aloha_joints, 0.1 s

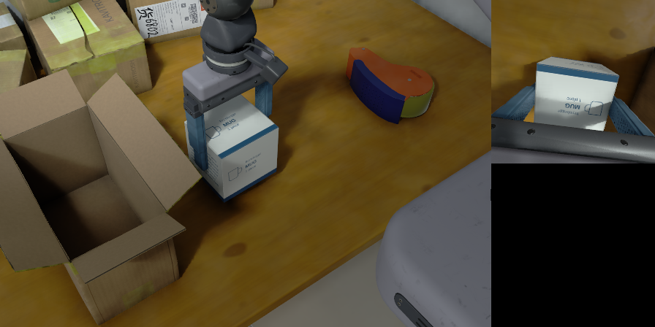R joints -15 44 100 0 36 12, 483 111 88, 0 0 -100, -5 100 0, 109. Torso joints 830. Camera -31 435 723, 55 -37 -75, -57 -82 -1
[-0.256, 0.764, 1.748, 0.001, 0.632, 0.205, 0.85, 0.830]

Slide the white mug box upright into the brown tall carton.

[-0.257, 0.674, 1.743, 0.000, 0.727, 0.076, 0.82, 0.830]
